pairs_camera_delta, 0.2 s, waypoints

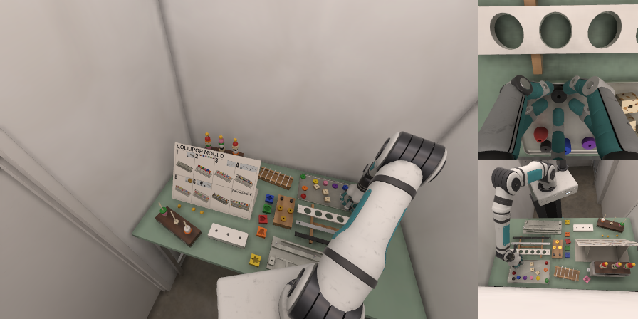R 548 228 968, 0 70 72, -31 -68 66, 33, tips 0 -25 147, 23 -8 146, 14 20 147, -14 20 146, -23 -8 147. Base. Camera 878, 0 -70 -72

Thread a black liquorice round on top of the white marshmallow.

position x=+2 y=-1 z=+10 rotation rx=+0.2 ry=+0.0 rz=+0.0 grip=+1 thumb thumb_x=+0 thumb_y=+0 thumb_z=+0 index index_x=+1 index_y=+0 index_z=+0 middle middle_x=+0 middle_y=+0 middle_z=+0 ring ring_x=+0 ring_y=+0 ring_z=+0 little little_x=+0 little_y=+0 little_z=+0 | base forward=+0 left=+0 turn_left=+0.0
